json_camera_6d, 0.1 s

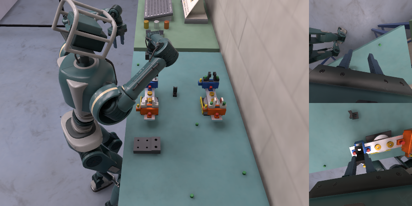R -6 -189 1496, -1 71 70, 0 70 -71, 23. L -219 -361 1607, -1 71 70, 68 -51 52, 47. Base. Camera 1110, 2 -71 -70
{"right": {"position": [-0.006, -0.189, 1.496], "rotation": [1.000, 0.008, 0.013, 0.003, 0.703, -0.711], "gripper": 0.023}, "left": {"position": [-0.219, -0.361, 1.607], "rotation": [-0.732, -0.483, 0.481, 0.681, -0.511, 0.525], "gripper": 0.047}, "base": [0.000, 0.000, 0.000]}

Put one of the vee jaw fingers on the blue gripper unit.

{"right": {"position": [-0.007, -0.187, 1.497], "rotation": [1.000, 0.008, 0.014, 0.004, 0.703, -0.711], "gripper": 0.000}, "left": {"position": [-0.219, -0.361, 1.607], "rotation": [-0.732, -0.483, 0.481, 0.681, -0.510, 0.525], "gripper": 0.047}, "base": [0.000, 0.000, 0.000]}
